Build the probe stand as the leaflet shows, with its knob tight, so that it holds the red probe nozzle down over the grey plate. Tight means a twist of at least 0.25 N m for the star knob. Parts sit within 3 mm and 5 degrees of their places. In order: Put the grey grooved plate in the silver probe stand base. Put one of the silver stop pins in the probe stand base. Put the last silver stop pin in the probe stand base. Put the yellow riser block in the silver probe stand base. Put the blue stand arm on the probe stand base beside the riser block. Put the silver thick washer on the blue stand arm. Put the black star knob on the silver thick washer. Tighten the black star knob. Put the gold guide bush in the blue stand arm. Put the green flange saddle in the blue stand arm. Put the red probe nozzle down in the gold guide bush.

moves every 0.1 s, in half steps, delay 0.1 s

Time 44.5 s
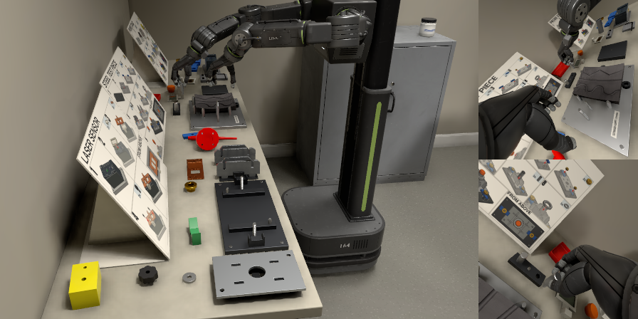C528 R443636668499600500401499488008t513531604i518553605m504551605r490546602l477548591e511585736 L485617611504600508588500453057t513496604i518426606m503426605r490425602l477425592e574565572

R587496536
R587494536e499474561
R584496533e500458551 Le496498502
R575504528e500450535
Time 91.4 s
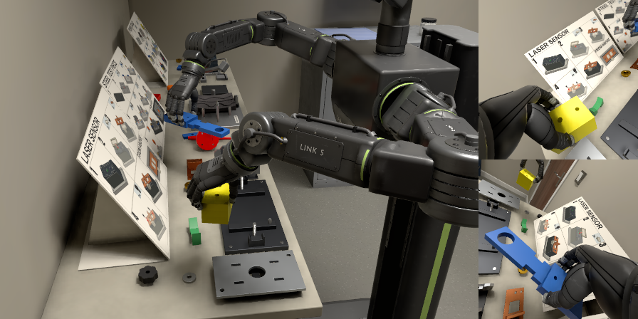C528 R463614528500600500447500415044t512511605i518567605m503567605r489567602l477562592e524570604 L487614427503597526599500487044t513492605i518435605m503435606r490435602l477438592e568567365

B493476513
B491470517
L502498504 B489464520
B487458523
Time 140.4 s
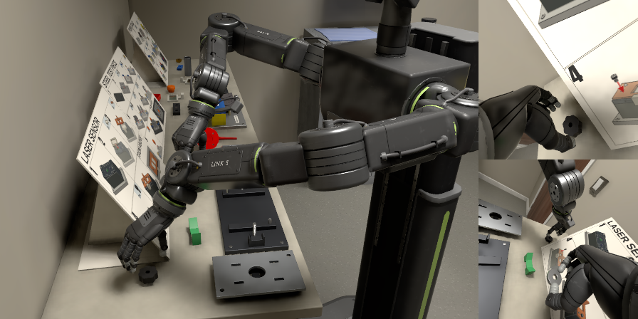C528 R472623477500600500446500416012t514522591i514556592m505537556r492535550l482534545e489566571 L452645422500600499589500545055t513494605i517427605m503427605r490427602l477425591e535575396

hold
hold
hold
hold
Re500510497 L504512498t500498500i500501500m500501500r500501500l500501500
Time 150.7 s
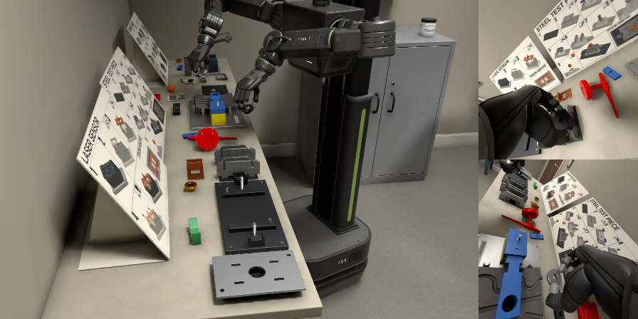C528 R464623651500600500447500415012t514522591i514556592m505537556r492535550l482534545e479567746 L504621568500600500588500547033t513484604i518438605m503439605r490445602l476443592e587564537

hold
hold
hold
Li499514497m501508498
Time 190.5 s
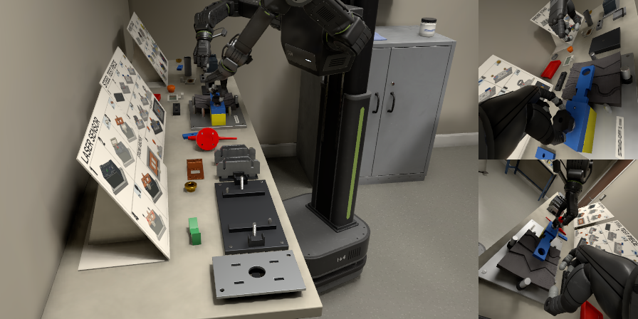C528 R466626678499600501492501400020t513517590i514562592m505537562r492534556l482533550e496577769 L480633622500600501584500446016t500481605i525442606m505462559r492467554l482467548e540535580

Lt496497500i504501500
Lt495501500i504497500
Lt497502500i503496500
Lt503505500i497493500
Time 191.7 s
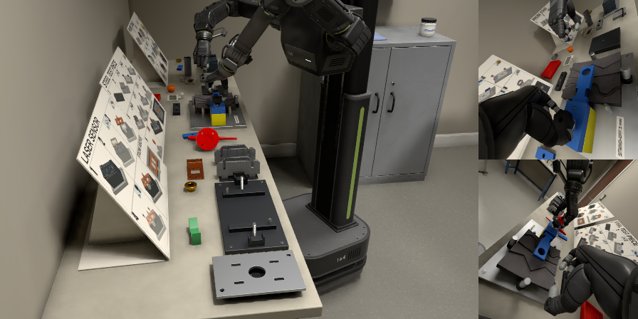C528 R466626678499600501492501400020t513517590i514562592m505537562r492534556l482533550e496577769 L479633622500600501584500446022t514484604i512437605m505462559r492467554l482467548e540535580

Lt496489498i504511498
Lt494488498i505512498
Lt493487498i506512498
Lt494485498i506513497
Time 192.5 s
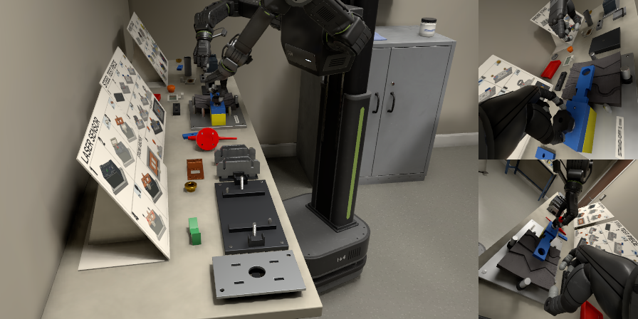C528 R466626678499600501492501400020t513517590i514562592m505537562r492534556l482533550e496577769 L480633622500600501584500446016t499480604i526442606m505462559r492467554l482467548e540535580

Lt495499500i505499500
Lt496501500i504497500
Lt501503500i500495500
Lt509507500i492492500
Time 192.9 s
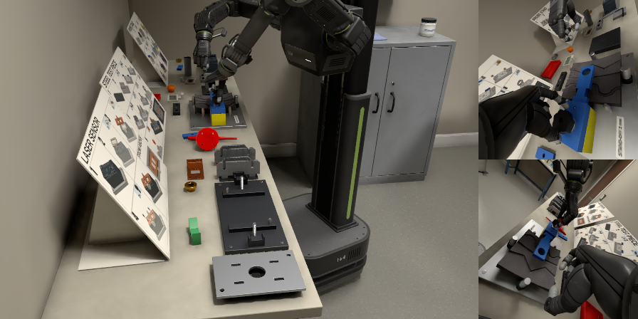C528 R466626678499600501492501400020t513517590i514562592m505537562r492534556l482533550e496577769 L479633622500600501584500446015t493479604i532442606m505462559r492467554l482467548e540535580

Lt516509500i484491499
Lt519507500i482494500
Lt513502499i487499499
Lt507494499i495507499
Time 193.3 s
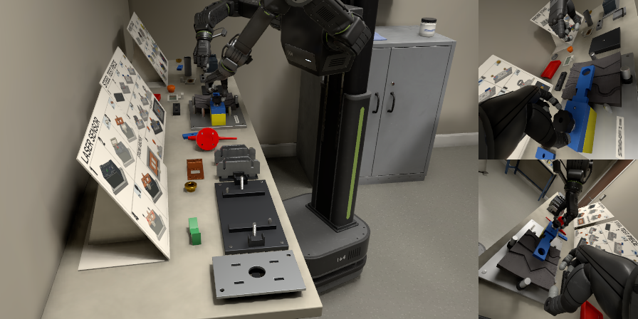C528 R466626678499600501492500400020t513517590i514562592m505537562r492534556l482533550e496577769 L479633622500600501584500446028t511487605i515432605m505462559r492467554l482467548e540535580

Lt502488498i500513498
Lt500487498i501513498
Lt498488499i502511499
Lt497488498i503511498
Lt495488498i504511498
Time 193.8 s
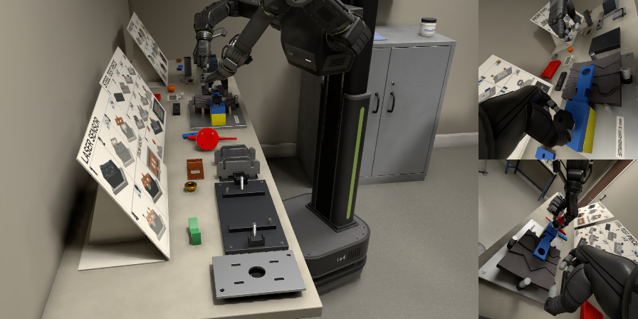C528 R466626678499600501492501400020t513517590i514562592m505537562r492534556l482533550e496577769 L479633622500600501584500446022t514484604i512437605m505462559r492467554l482467548e540535580

Lt494487498i506512498
Lt493486498i506512498
Lt494484499i506513498
Lt495483499i504514498
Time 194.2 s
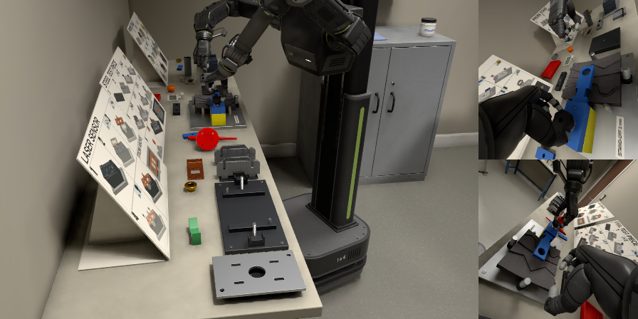C528 R466626678499600501492501400020t513517590i514562592m505537562r492534556l482533550e496577769 L479633622500600501584500446021t507484604i519438605m505462559r492467554l482467548e540535580

Lt497483499i502514498
hold
Lt495498500i504500500
Lt495501499i504497500
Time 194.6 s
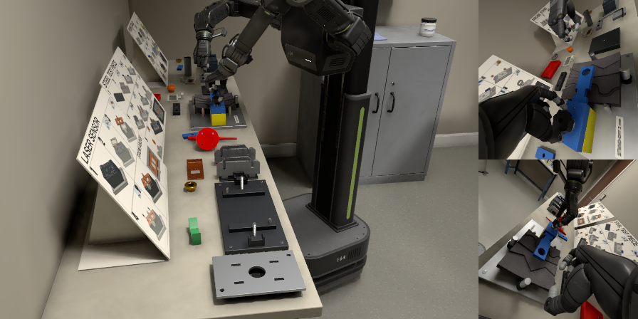C528 R466626678499600501492500400020t513517590i514562592m505537562r492534556l482533550e496577769 L480633622500600501584500446014t498480605i527443605m505462559r492467554l482467548e540535580

Lt498502500i503495500
Lt505505500i496493500
Lt514508500i488492499
Lt519507500i482493500
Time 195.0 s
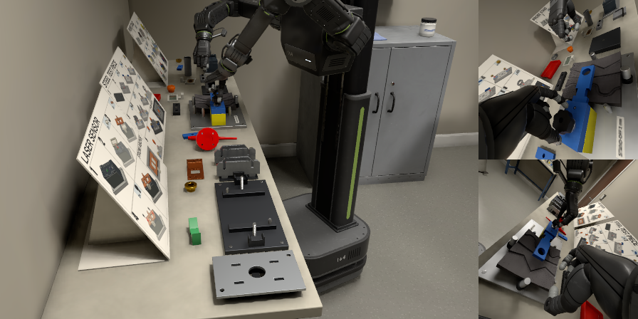C528 R466626678499600501492501400020t513517590i514562592m505537562r492534556l482533550e496577769 L479633622500600501584500446017t493481604i531440605m505462559r492467554l482467548e540535580

Lt516504500i485497500
Lt509497499i491503500
Lt504490499i498511499
Lt501487498i501514498
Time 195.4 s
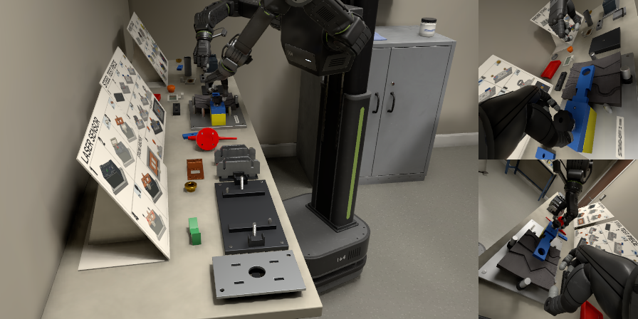C528 R466626678499600501492500400020t513517590i514562592m505537562r492534556l482533550e496577769 L479633622500600501584500446027t513487605i513433605m505462559r492467554l482467548e540535580

Lt498488498
L503500500t497489498i503511498
Lt495489498i504511498
Lt494488498i505511498
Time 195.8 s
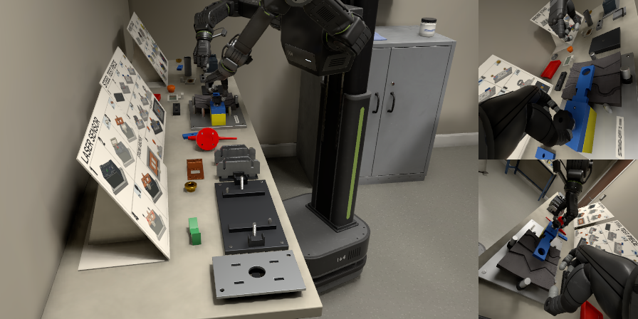C528 R466626678499600501492501400020t513517590i514562592m505537562r492534556l482533550e496577769 L479633622500600501584500446021t513484604i513437605m505462559r492467554l482467548e540535580

Lt494487498i506512498
Lt494485499i506513498
Lt495484499i505514498
Lt496484499i503514498
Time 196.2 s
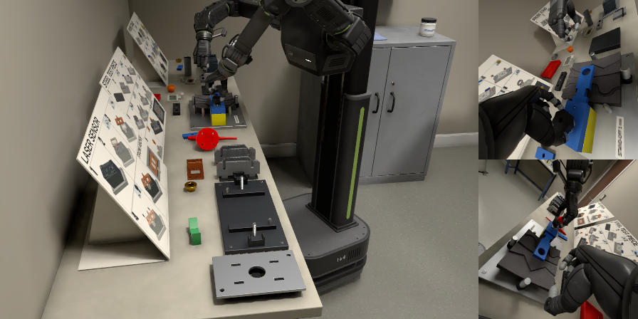C528 R466626678499600501492501400020t513517590i514562592m505537562r492534556l482533550e496577769 L479633622500600501584500446019t504482604i522440605m505462559r492467554l482467548e540535580

Lt499484499
Lt495496500i504502500
Lt496500500i505498500
Lt496501499i504497499
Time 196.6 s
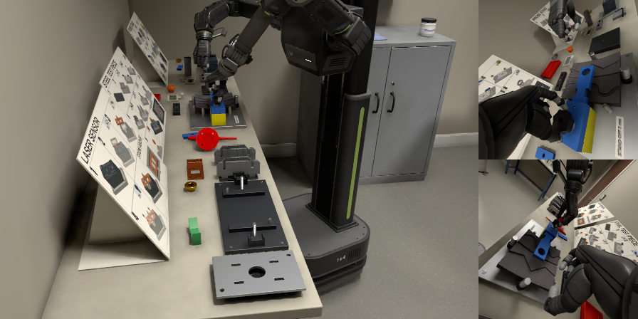C528 R466626678499600501492500400020t513517590i514562592m505537562r492534556l482533550e496577769 L480633622500600501584500446013t495479604i529443606m505462559r492467554l482467548e540535580

Lt502505500i499494500
Lt510508500i490492500
Lt518509500i483492500
Lt519506500i483495500
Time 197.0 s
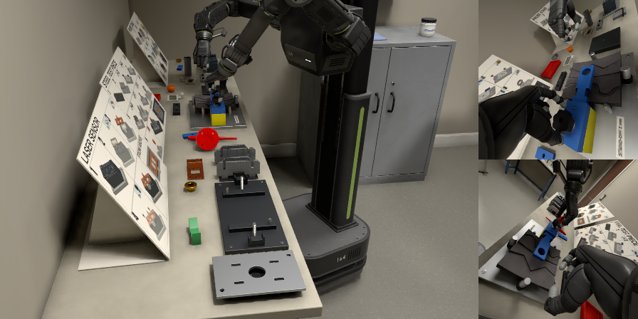C528 R466626678499600501492501400020t513517590i514562592m505537562r492534556l482533550e496577769 L479633622500600501584500446022t499484605i526436606m505462559r492467554l482467548e540535580

Lt512500499i489501499
Lt506492499i496508499
Lt501487498i500513498
Lt498487498i502512498
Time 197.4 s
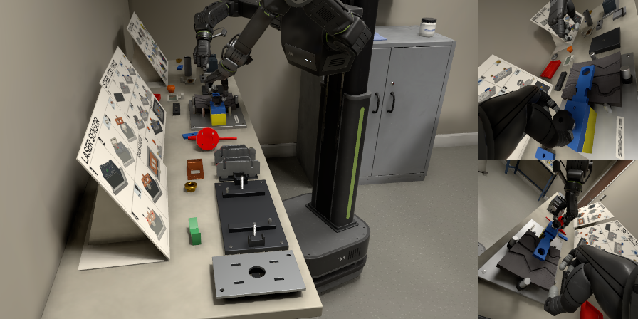C528 R466626678499600501492500400020t513517590i514562592m505537562r492534556l482533550e496577769 L479633622500600501584500446025t514486604i512435605m505462559r492467554l482467548e540535580

Lt497488498
Lt496488498i503511498
Lt495488498i505512498
Lt494487498i506512498
Lt493486498i506513498
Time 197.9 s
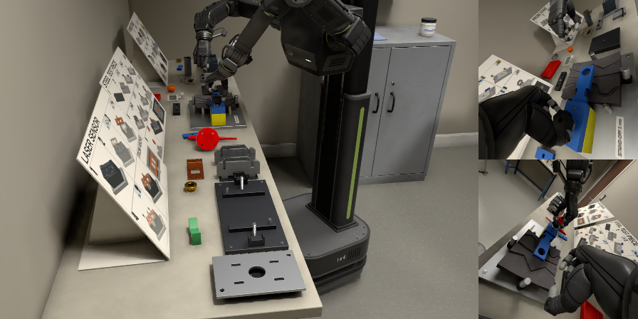C528 R466626678499600501492500400020t513517590i514562592m505537562r492534556l482533550e496577769 L479633622500600501584500446022t512484604i514437605m505462559r492467554l482467548e540535580

Lt494484499i505514498
Lt495483499i504514498
Li502514498
Lt495495500i504503500
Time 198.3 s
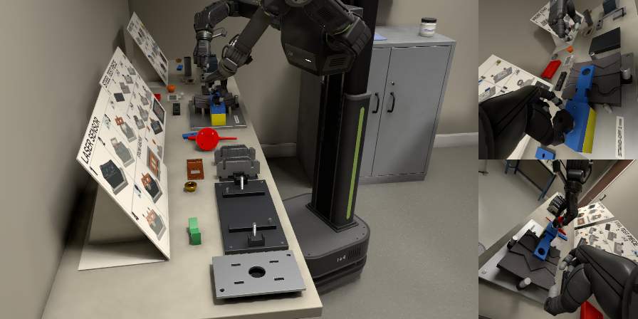C528 R466626678499600501492501400020t513517590i514562592m505537562r492534556l482533550e496577769 L479633622500600501584500446017t501481605i525441605m505462559r492467554l482467548e540535580

Lt495499500i504500500
Lt496501500i504497500
Lt499502500i501496500
Lt507506500i494492500
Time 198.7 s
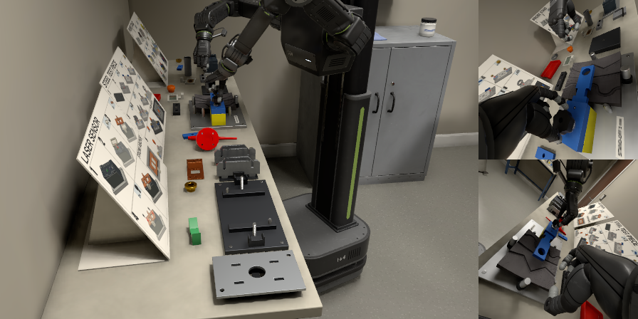C528 R466626678499600501492501400020t513517590i514562592m505537562r492534556l482533550e496577769 L479633622500600501584500446015t494480604i531442605m505462559r492467554l482467548e540535580

Lt515508500i486492500
Lt519507500i482493500
Lt515503499i486498499
Lt508496499i493505499
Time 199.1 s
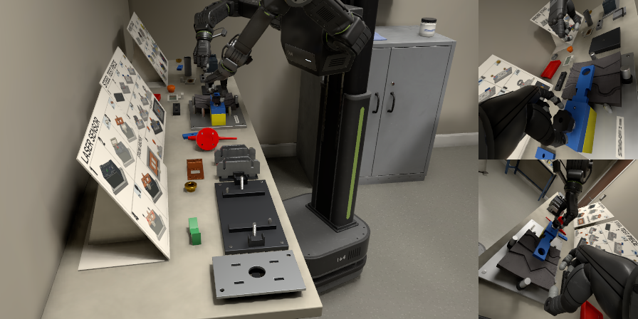C528 R466626678499600501492501400020t513517590i514562592m505537562r492534556l482533550e496577769 L479633622500600501584500446026t507486605i519433606m505462559r492467554l482467548e540535580

Lt503489498i499512498
Lt501487498i501514499
Lt497488498
Li502511498
Lt495488498i504511498
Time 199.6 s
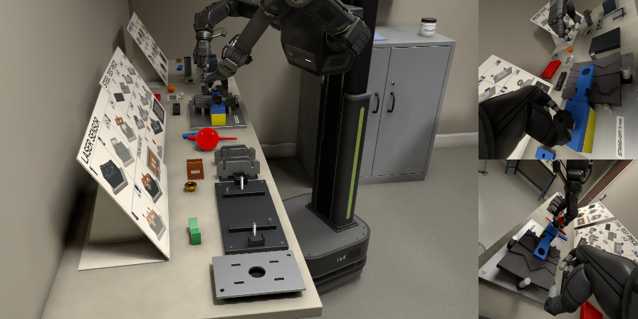C528 R466626678499600501492501400020t513517590i514562592m505537562r492534556l482533550e496577769 L479633622500600501584500446022t514484604i512437605m505462559r492467554l482467548e540535580

Lt494487498i505511497
Lt493486498i506512497
Lt494485499i506513498
Lt495484499i505513498
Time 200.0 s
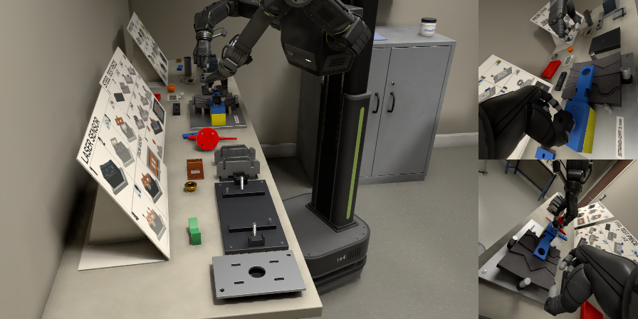C528 R466626678499600501492500400020t513517590i514562592m505537562r492534556l482533550e496577769 L479633622500600501584500446021t508484604i518438605m505462559r492467554l482467548e540535580

Lt497483499i503513498
Li500513498
Lt496497500i504501500
Lt495501500i505498500
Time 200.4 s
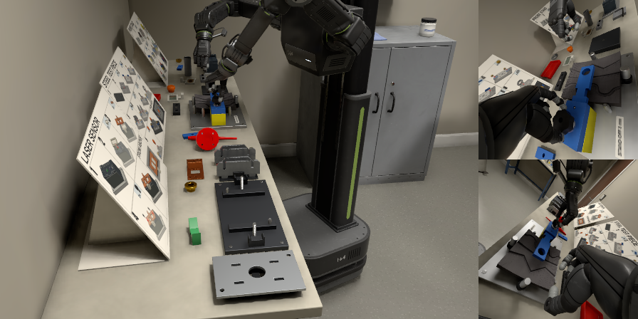C528 R466626678499600501492501400020t513517590i514562592m505537562r492534556l482533550e496577769 L480633622500600501584500446014t498480605i527443605m505462559r492467554l482467548e540535580

Lt497502500i503496500
Lt503505500i497493500
Lt512507500i489492500
Lt518507500i483493500
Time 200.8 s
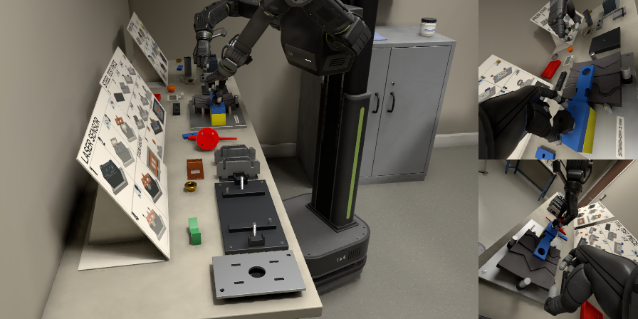C528 R466626678499600501492501400020t513517590i514562592m505537562r492534556l482533550e496577769 L479633622500600501584500446018t495481605i530439605m505462559r492467554l482467548e540535580

Lt517504499i485497500
Lt510498499i490503499
Lt504491499i497509499
Lt501487498i500513498
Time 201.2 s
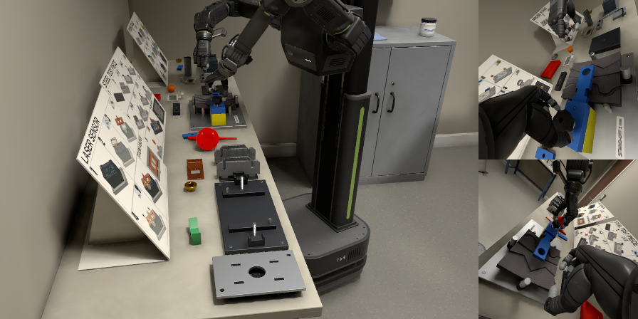C528 R466626678499600501492500400020t513517590i514562592m505537562r492534556l482533550e496577769 L479633622500600501584500446026t514487604i512434605m505462559r492467554l482467548e540535580

Lt498488498i502512498
hold
Lt497489498
Li503511498
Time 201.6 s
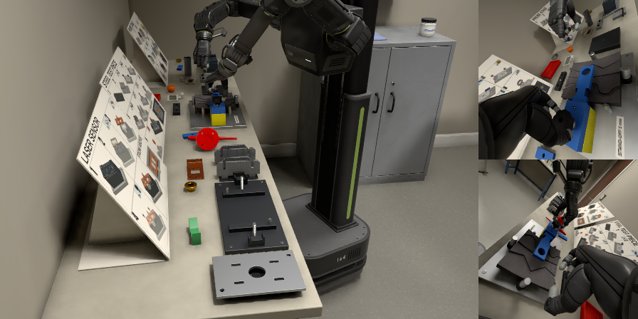C528 R466626678499600501492501400020t513517590i514562592m505537562r492534556l482533550e496577769 L479633622500600501584500446022t514484604i512437605m505462559r492467554l482467548e540535580

Lt497489498
Lt497488498i504511498
Lt497488498
Lt497488498
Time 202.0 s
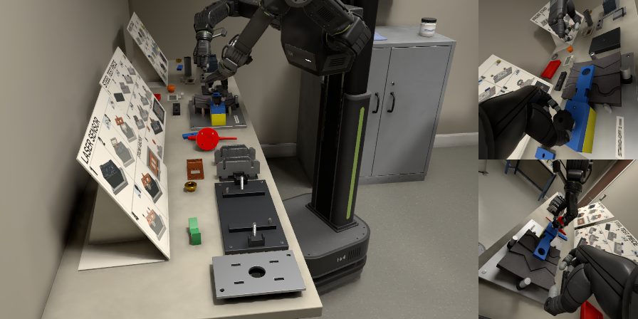C528 R466626678499600501492501400020t513517590i514562592m505537562r492534556l482533550e496577769 L479633622500600501584500446022t511484604i514437605m505462559r492467554l482467548e540535580

Li501511498
Lt499500500i501500500
Lt499503500i502497500
Lt499504500i502495500
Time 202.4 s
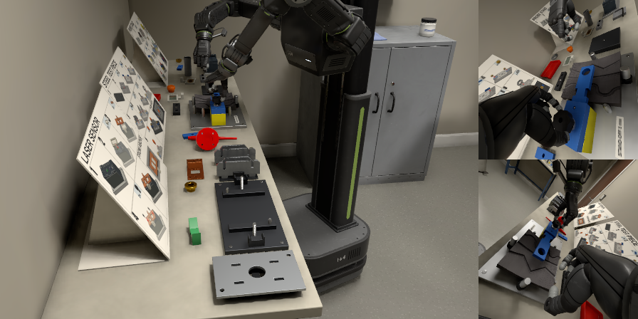C528 R466626678499600501492500400020t513517590i514562592m505537562r492534556l482533550e496577769 L479633622500600501584500446022t508484604i517438605m505462559r492467554l482467548e540535580

Lt501503500i500496500
Lt503502500i496497500
Lt506501500i494499500
Lt507501500i494500500
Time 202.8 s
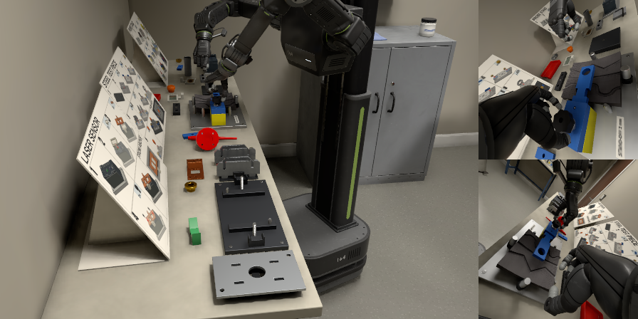C528 R466626678499600501492501400020t513517590i514562592m505537562r492534556l482533550e496577769 L479633622500600501584500446028t508488604i517433605m505462559r492467554l482467548e540535580

Lt505498500i496503500
Lt502493499i499508499
Lt501487499i501512499
Lt500486498i502513498
